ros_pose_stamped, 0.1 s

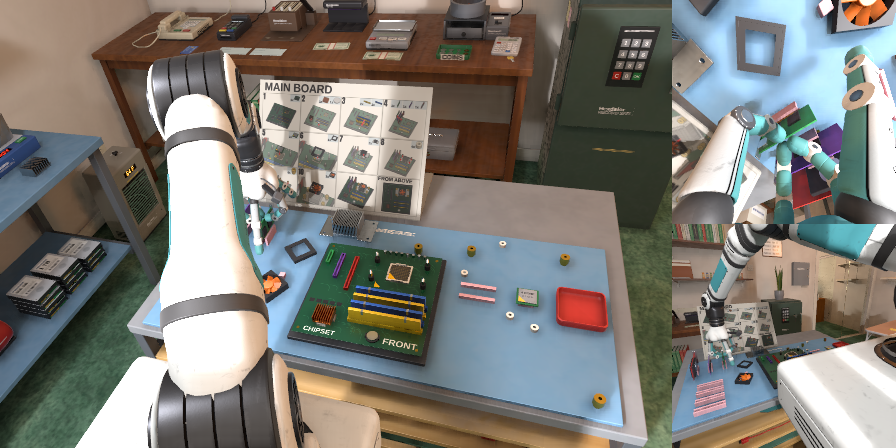R 656 286 62, -1 0 -100, 1 100 0, 7, tips 0 -11 132, 98 -32 141, 7 9 133, -7 9 133, -97 -32 142. Base. Camera -115 -197 792, 70 28 -65, 29 -95 -10
pose: {position: {x: 0.6558, y: 0.2862, z: 0.0624}, orientation: {x: -0.004, y: -1.000, z: 0.002, w: 0.003}}
gripper: {position: 0.0066}
thumb: {thumb_x: 0.0000, thumb_y: -0.0107, thumb_z: 0.1322}
index: {index_x: 0.0983, index_y: -0.0320, index_z: 0.1406}
middle: {middle_x: 0.0066, middle_y: 0.0095, middle_z: 0.1328}
ring: {ring_x: -0.0068, ring_y: 0.0094, ring_z: 0.1332}
little: {little_x: -0.0974, little_y: -0.0317, little_z: 0.1416}
base: {forward: 0.0000, left: 0.0000, turn_left: 0.000}

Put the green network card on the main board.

pose: {position: {x: 0.6522, y: 0.2740, z: 0.0912}, orientation: {x: -0.004, y: -1.000, z: 0.003, w: 0.003}}
gripper: {position: 0.0000}
thumb: {thumb_x: 0.0000, thumb_y: -0.0038, thumb_z: 0.1262}
index: {index_x: 0.0944, index_y: -0.0310, index_z: 0.1436}
middle: {middle_x: 0.0027, middle_y: 0.0026, middle_z: 0.1268}
ring: {ring_x: -0.0021, ring_y: 0.0033, ring_z: 0.1273}
little: {little_x: -0.0974, little_y: -0.0317, little_z: 0.1406}
